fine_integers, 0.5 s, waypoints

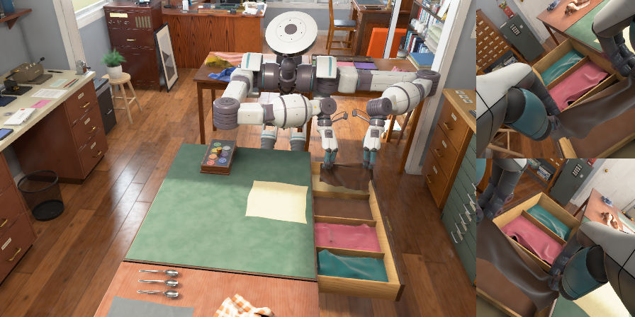R 548 210 907, 3 -1 -100, 99 11 3, 0, tips 21 52 152, 28 70 154, 7 66 153. L 548 375 924, 3 0 -100, -99 10 -3, 0, tips 17 -55 150, 26 -69 154, 4 -69 154. Base. Camera 1984 13 1849, -83 -12 -55, -14 99 0
54813,21007,90692,20744,23222,211,0,2118,5177,15163,2807,6972,15403,655,6596,15294,54774,37549,92351,-20908,23098,-353,0,1700,-5515,15031,2555,-6914,15415,445,-6922,15389,0,0,0

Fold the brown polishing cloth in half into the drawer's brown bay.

54115,20868,84291,20754,23235,240,0,2622,8429,13553,2895,4588,14291,683,5668,14797,53813,37540,85901,-20885,23106,-376,0,2558,-8447,13610,2924,-4492,14310,614,-5770,14850,-2,16,2
